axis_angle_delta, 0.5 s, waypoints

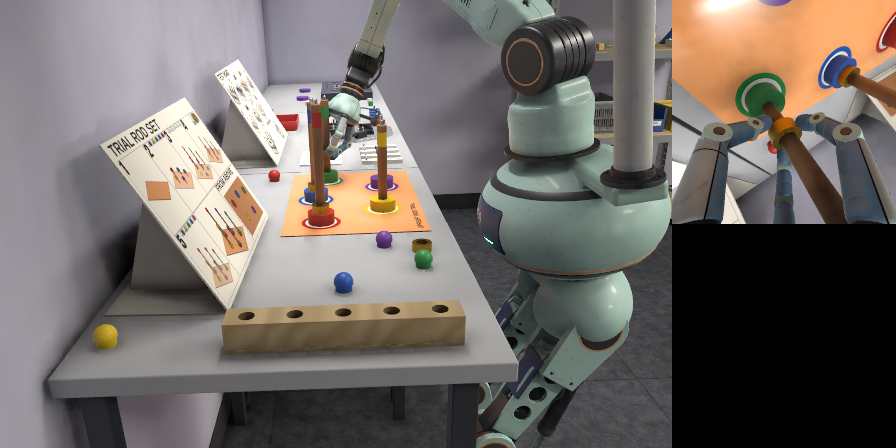R 379 -394 78, 42 36 -83, 63 54 55, 32, tips 0 -24 146, 21 12 146, -21 12 146. Base. Camera 347 1066 433, 1 -94 -35, -100 0 -4

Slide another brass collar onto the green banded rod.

position: 0.0 0.0 -2.7; rotation: -0.85 0.04 -0.52 0.2; gripper: 1.7; thumb: 0.0 0.2 -0.1; index: -0.3 -0.2 -0.1; middle: 0.3 -0.1 -0.1
